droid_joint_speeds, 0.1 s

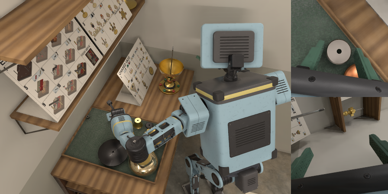R joints 62 26 -33 138 18 -34 -60, 477 -34 341, 62 70 34, -23 -25 94, 110. L joints 119 115 -105 114 79 -36 7, 386 601 50, 63 4 -77, 6 -100 0, 58. Torso joints 369. Base. Camera -591 700 1274, 64 -21 -74, -32 -95 -1

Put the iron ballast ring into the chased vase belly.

[0.00, 0.00, 0.00, 0.00, 0.00, 0.00, 0.00, 0.00, 0.00, 0.00, 0.00, 0.00, 0.00, 0.00, 0.00, 0.84, 0.000, 0.000, 0.000, 0.00]
